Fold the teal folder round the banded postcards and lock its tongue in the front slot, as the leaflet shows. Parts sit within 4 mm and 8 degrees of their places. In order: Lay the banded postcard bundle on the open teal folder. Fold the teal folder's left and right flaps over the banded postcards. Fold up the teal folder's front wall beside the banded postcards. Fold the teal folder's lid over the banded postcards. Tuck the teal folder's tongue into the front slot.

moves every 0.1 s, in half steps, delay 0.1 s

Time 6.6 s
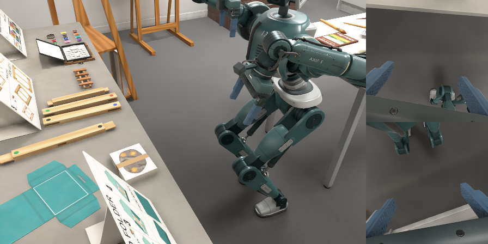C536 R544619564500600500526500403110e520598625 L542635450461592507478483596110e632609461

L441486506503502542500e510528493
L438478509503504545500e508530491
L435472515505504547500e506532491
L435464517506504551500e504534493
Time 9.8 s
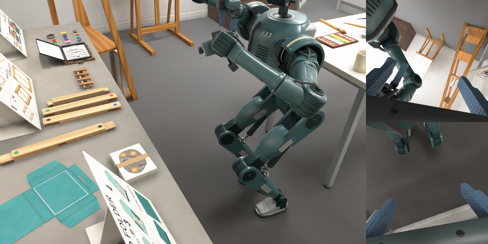C536 R544620564500600501526501403110e520598625 L533623533495548588405526481110e594631456

L494564446434524525500e482466510
L492552439438520520500e486468509
L491538435442518516500e489470509
L492526434445516513500e490470510
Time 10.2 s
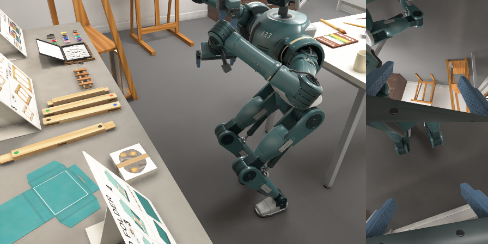C536 R544619564500600501526500403110e520598625 L531635521496582556400501491110e590624458

L494518435449514509500e492474509
L494508438455512506500e493474507
L497500443462508505500e496476507
L498496451466506503500e496480507
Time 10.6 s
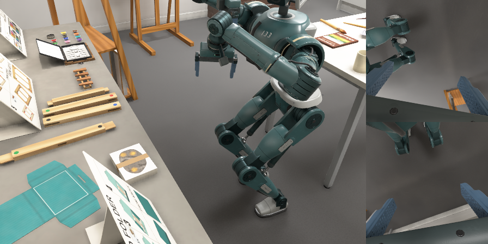C536 R544619564500600500526500403110e520598625 L530638507495597524400494503110e588618460

L497494458470506502500e496482507
L498494465475504500500
L500494472480502500500
L500494480487500502500
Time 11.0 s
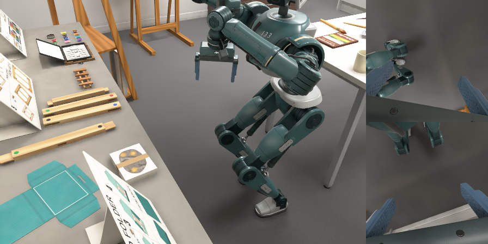C536 R543620564500600501526500403110e520598625 L530637499494600504400494507110e587614461

L500496489492500500500
hold
hold
hold
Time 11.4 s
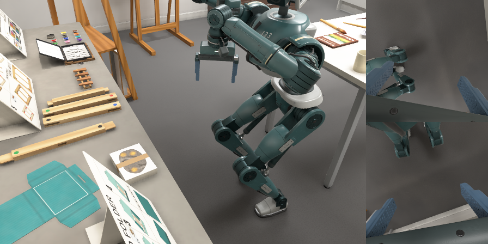C536 R544619564500600501526500403110e520598625 L530636497494600499400494508110e587613462

B501500502
B507499508
L500500500 B516499517
B525499528
B534498538
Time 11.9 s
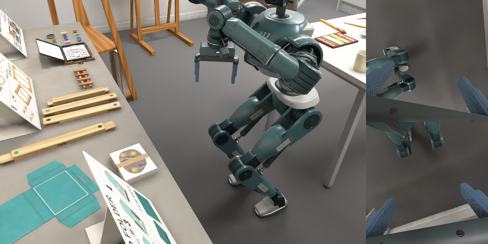C536 R540619561500600500529500404110e516598622 L529636493494600499400494504110e587613461

B543498548
B550498556
B556499563
B561499568
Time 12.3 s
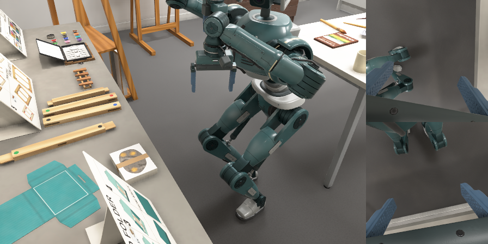C536 R527619546500600500543500410110e496598605 L526636478494600498401494489110e588613455

B565499573
B568499576
B569499578
B569499579
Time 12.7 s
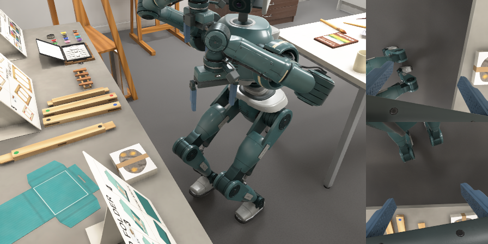C536 R511619521500600500562500422110e468598573 L525636454495600497406494468110e591614445

B568499578
B566499574
B563499571
B558499565
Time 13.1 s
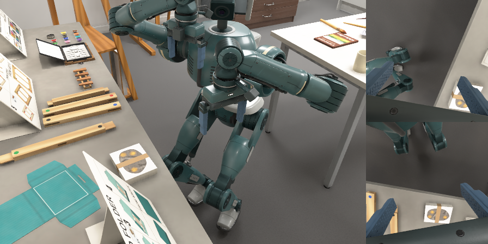C536 R501620492500600501578500438110e448598532 L530636430496600496415494447110e596614437

B552498559
B545498551
B537498542
B529499533
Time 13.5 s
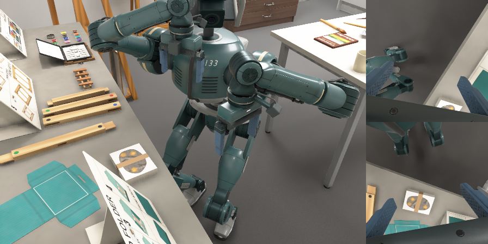C536 R498620469500600501588500452110e439598498 L537636413497600495426494433110e602614431

B520499523
B510499512
hold
hold
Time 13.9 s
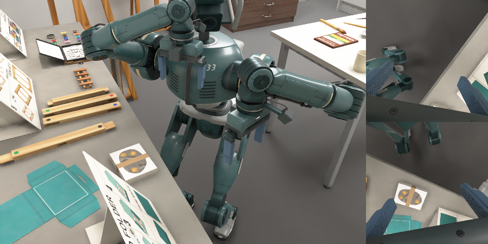C536 R498620462500600501590501457110e437598484 L541636408497600495430494429110e605614429

hold
hold
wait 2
E492502
E469506
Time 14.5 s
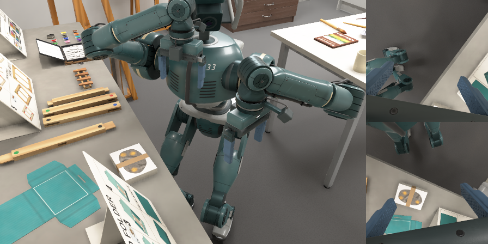C536 R499619462500600500590500457110e437598484 L541636408497600495429494429110e605613429

E435512
E402519
E380523
E374524
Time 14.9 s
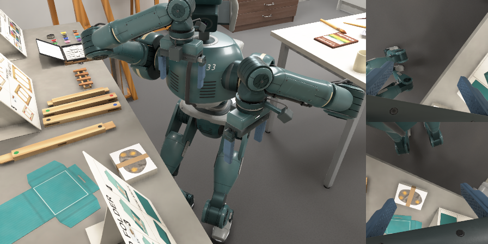C536 R498619462500600500590500457110e437598484 L541636408497600495429494429110e605613429

E385522
E413517
E449510
hold
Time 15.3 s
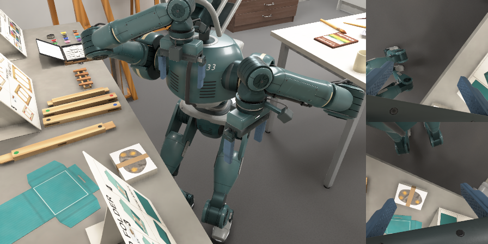C536 R498619462500600500590500457110e437598484 L541636408497600495429494429110e605613429

hold
hold
hold
hold
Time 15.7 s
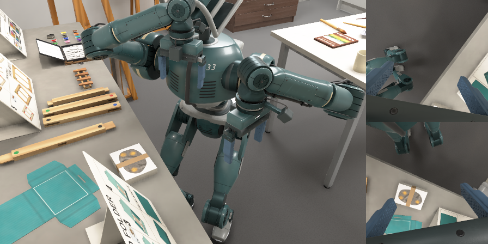C536 R498619462500600500590500457110e437598484 L541636408497600495429494429110e605613429

hold
R485500492497526500500e483474526
R468502483494552500500e469448555
R446504476492564500500e461442570
R430508469492564500500e459454571
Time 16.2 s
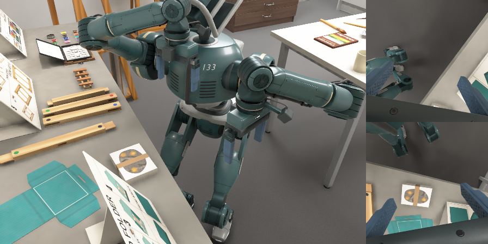C536 R494620460499600498577499436110e433593489 L541636408497600495429494429110e605613429

R423514464493562498500e463476555
R426522465494562500500e464496535
R430532469493564501500
R434540474493564501500
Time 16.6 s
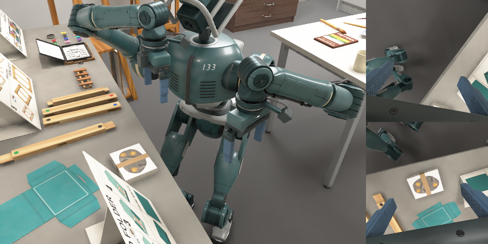C536 R478624453498600494539495408110e425587501 L541636408497600495429494429110e605613429

R439552479493562501500
R446564481492562500500
R457574485492562500500
R467580487493564501500
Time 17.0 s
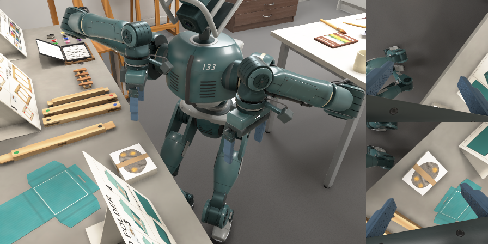C536 R466636449494599490493489401110e418590505 L541636408497600495429494429110e605613429

R481584490494562500500
R492584494493562498500
R497582497492564500500
R500582497493564501500
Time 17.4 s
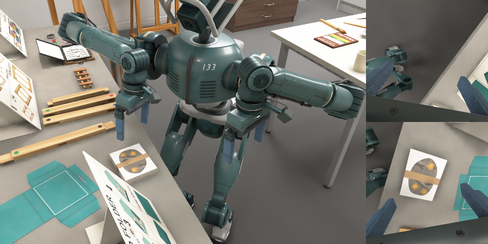C536 R463654447489599489449485415110e415594504 L541636408497600495429494429110e605613429

R501582499493562501500
R503580500494558500500
R501564501496538498500
R499546501
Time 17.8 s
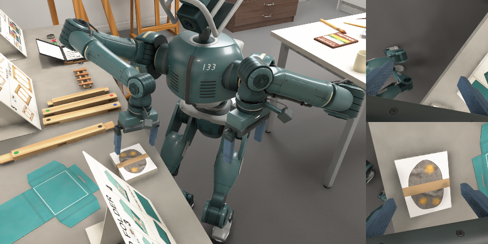C536 R464672447484598491418482446110e417597499 L541636408497600495429494429110e605613429

R499524501
hold
hold
hold
R496526504
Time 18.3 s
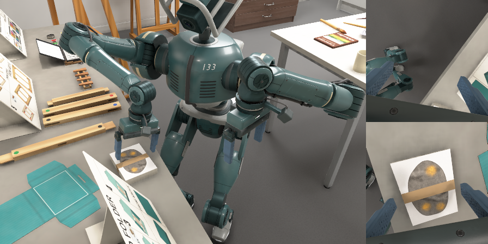C536 R464676447484598490417482448110e417600497 L541636408497600495429494429110e605613429

R488548508499502501500e496512496
R484538503
R485516495501500499500
R489512494506500492500
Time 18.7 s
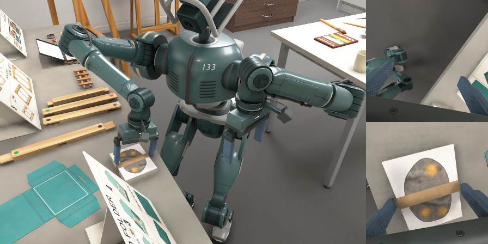C536 R462683448484598490416481449110e416602497 L541636408497600495429494429110e605613429

R495518497511500482500
R497522497513500478500
R499522499511500479500
R500514500506500486500
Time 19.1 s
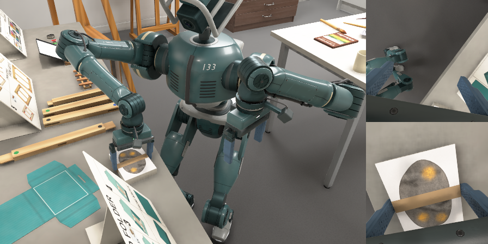C536 R460686447495600497415494448110e412607497 L541636408497600495429494429110e605613429

hold
R501500499
R501498499500500500484
hold
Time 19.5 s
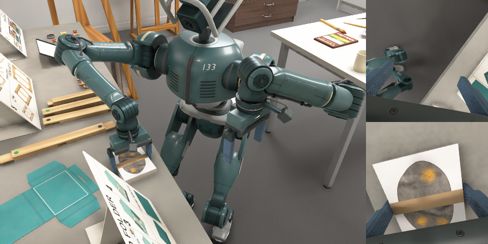C536 R460688447501600500415501448110e410610498 L541636408497600495429494429110e605613429

hold
hold
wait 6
R499478499
R496456496
